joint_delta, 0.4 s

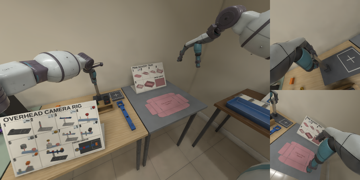R joints 34 94 15 101 91 -75 13, 619 -607 1246, 0 0 -100, 100 0 0, 119, tips 21 -13 152, 30 130 154, 6 130 155. L joints 123 11 -104 52 74 -57 53, 1022 -10 1030, 1 -1 -100, -100 -4 -1, 19, tips 22 -38 153, 30 -77 154, 6 -77 154. Torso joints 448. Base. Head -25 33. Camera 213 -37 1424, 76 -35 -55, -42 -91 0

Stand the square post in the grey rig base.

R501499500500499499500500 L496500500502495503504485t503476492i500515495m500508497 B500500500
